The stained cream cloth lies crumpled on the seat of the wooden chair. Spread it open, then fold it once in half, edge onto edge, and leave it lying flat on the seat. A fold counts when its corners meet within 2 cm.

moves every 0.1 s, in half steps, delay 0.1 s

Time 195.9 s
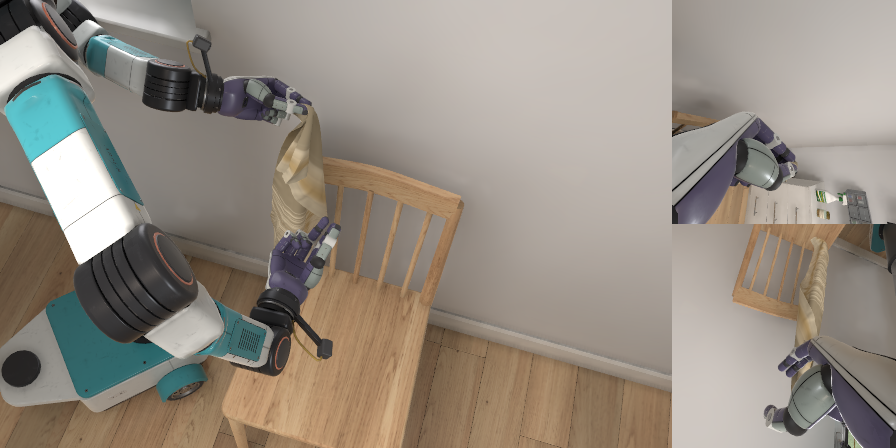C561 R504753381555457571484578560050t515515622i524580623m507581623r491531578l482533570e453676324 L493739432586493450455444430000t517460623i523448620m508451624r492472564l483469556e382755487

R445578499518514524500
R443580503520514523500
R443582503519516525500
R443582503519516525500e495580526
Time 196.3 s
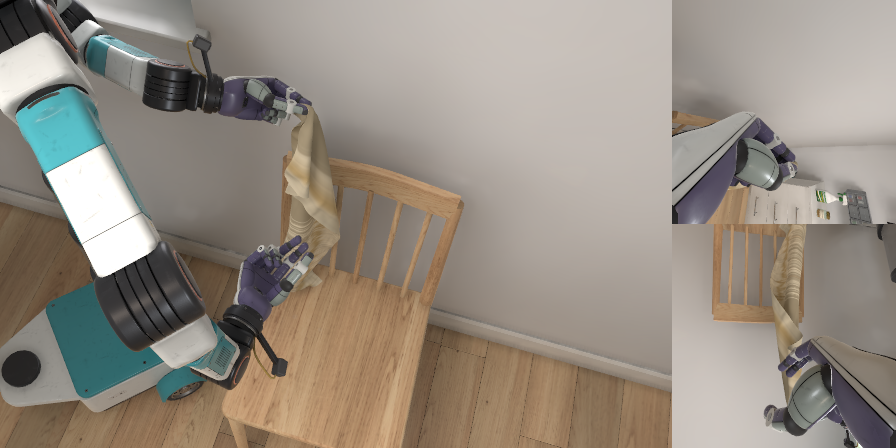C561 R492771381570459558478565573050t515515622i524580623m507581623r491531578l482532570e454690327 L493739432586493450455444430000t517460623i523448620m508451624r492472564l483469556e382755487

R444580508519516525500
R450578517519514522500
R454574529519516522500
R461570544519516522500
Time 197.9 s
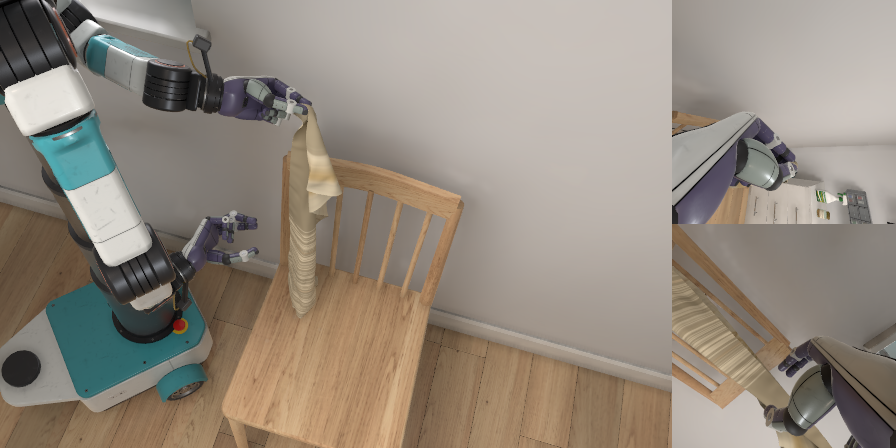C561 R466825417599493509492509599050t515515622i524580623m507581623r491531578l482532570e432746364 L493739432586493450455444430000t517460623i523448620m508451624r492472564l483469556e382755487

R494514516504504505500
hold
hold
hold
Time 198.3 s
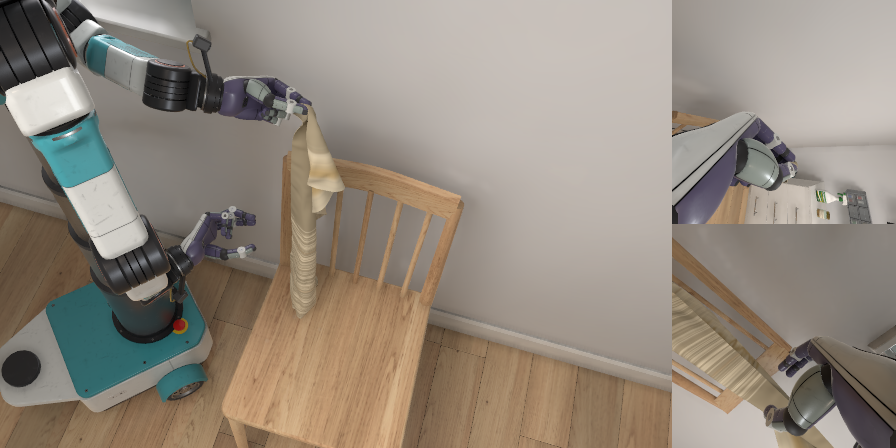C561 R465828420600495506494506600050t515515622i524580623m507581623r491531578l482532570e429749369 L493739432586493450455444430000t517460623i523448620m508451624r492472564l483469556e382755487

hold
hold
hold
hold
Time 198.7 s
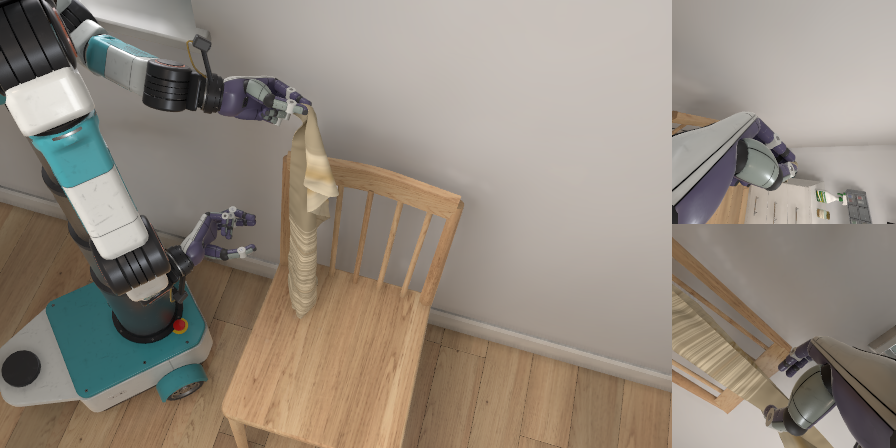C561 R466828420600495506494506600050t515515622i524580623m507581623r491531578l482532570e430749368 L493739432586493450455444430000t517460623i523448620m508451624r492472564l483469556e382755487

hold
hold
hold
hold
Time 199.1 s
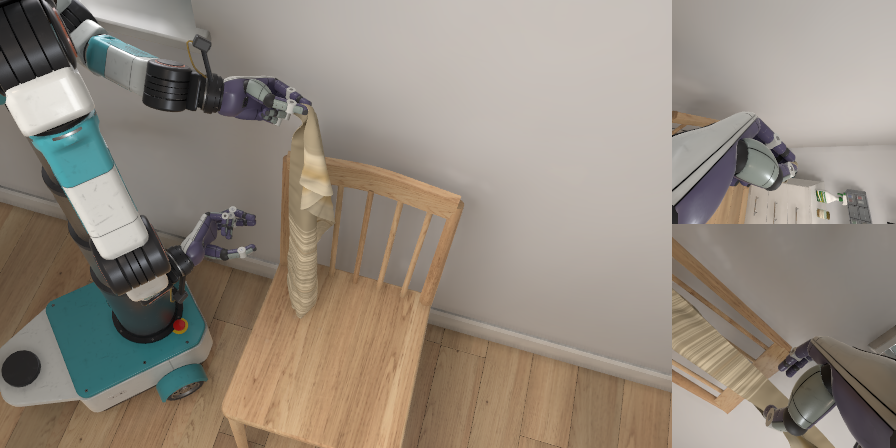C561 R466828420600495506494506600050t515515622i524580623m507581623r491531578l482532570e430749368 L493739432586493450455444430000t517460623i523448620m508451624r492472564l483469556e382755487

hold
hold
hold
hold
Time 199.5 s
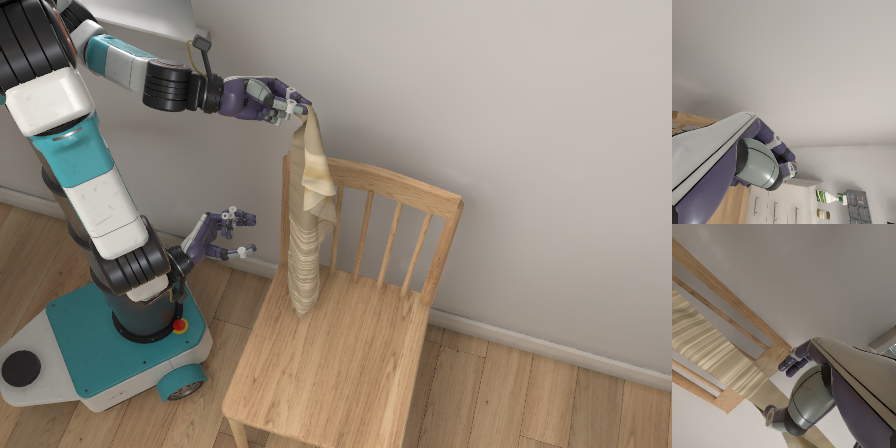C561 R466828420600495506494507600050t515515622i524580623m507581623r491531578l482532570e430749368 L493739432586493450455444430000t517460623i523448620m508451624r492472564l483469556e382755487

hold
hold
hold
hold
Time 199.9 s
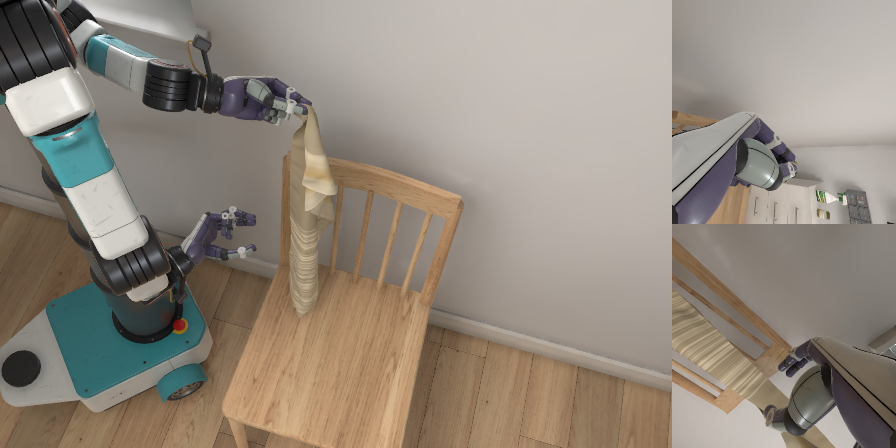C561 R466828420600495506494507600050t515515622i524580623m507581623r491531578l482532570e430749368 L493739432586493450455444430000t517460623i523448620m508451624r492472564l483469556e382755487

hold
hold
hold
hold
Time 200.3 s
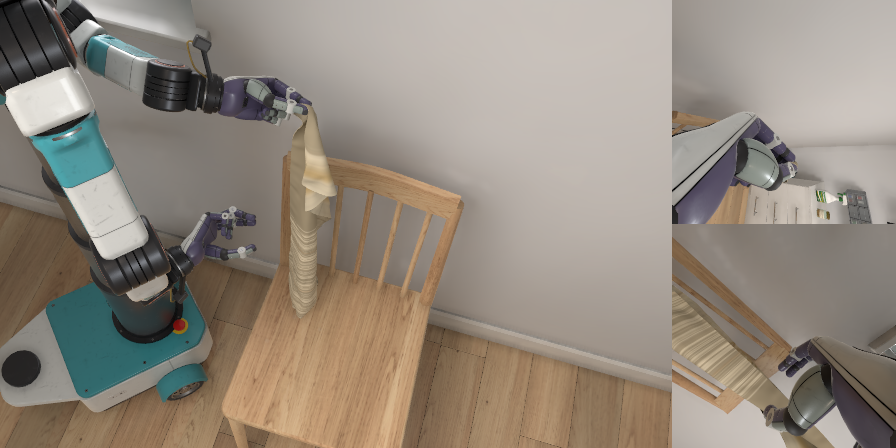C561 R466828420600495506494507600050t515515622i524580623m507581623r491531578l482532570e430749368 L493739432586493450455444430000t517460623i523448620m508451624r492472564l483469556e382755487

hold
hold
hold
hold
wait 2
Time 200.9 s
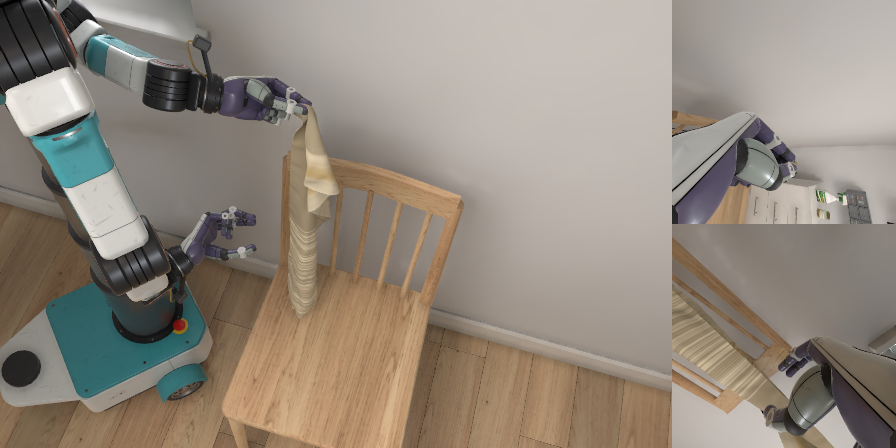C561 R466828420600495506494507600050t515515622i524580623m507581623r491531578l482532570e430749368 L493739432586493450455444430000t517460623i523448620m508451624r492472564l483469556e382755487

hold
hold
hold
hold
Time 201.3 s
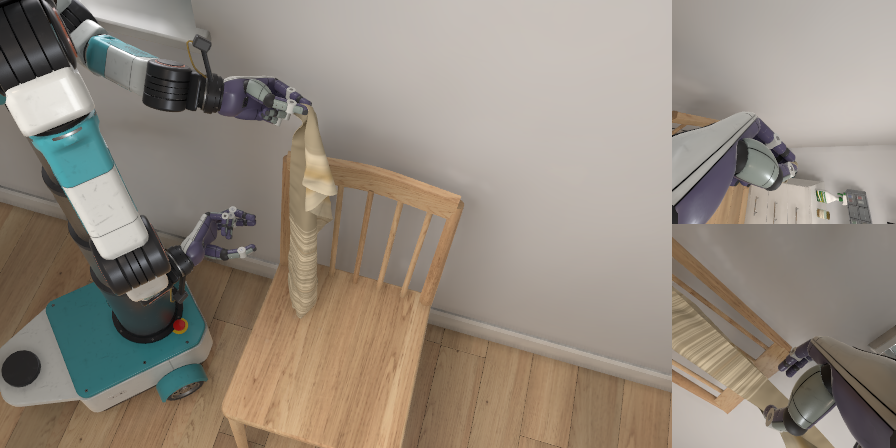C561 R466828420600495506494506600050t515515622i524580623m507581623r491531578l482532570e430749368 L493739432586493450455444430000t517460623i523448620m508451624r492472564l483469556e382755487

hold
hold
hold
hold
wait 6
